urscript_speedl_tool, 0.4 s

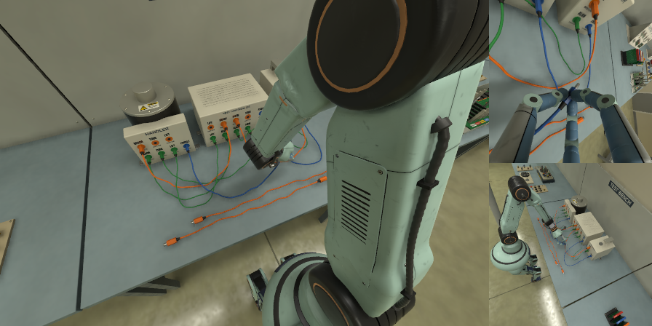R 154 542 449, 44 67 60, 90 -37 -24, 8, tips 0 -13 147, 8 5 145, -11 9 147. Base. Head -22 55. Camera 670, 0 82 57, 100 0 0

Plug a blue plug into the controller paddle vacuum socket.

speedl(in_tool([0.098, -0.019, 0.002, 0.39, 0.22, -0.41]), a=5)
rq_move(255)
set_thumb([0.000, 0.000, 0.000])
set_index([0.000, 0.000, 0.000])
set_middle([0.000, 0.000, 0.000])
set_base([0.000, 0.000, 0.000])
set_head([0.00, 0.00])
